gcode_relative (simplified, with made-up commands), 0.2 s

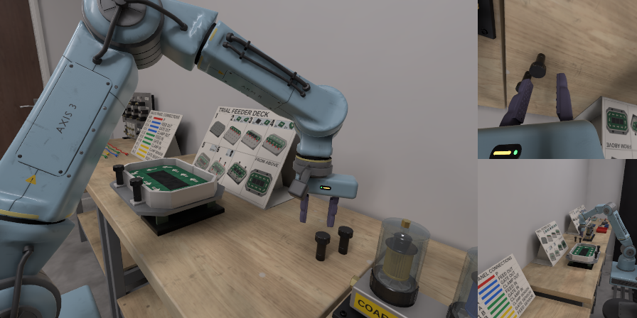R 511 -143 90, -1 1 -100, -55 84 2, 38. Base. Camera 124 -380 315, 64 73 -26, 75 -66 2

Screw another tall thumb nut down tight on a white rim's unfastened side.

G91 G1 X6.1 Y-15.6 Z-7.0 A-0.1 B0.1 C5.1 S38.5
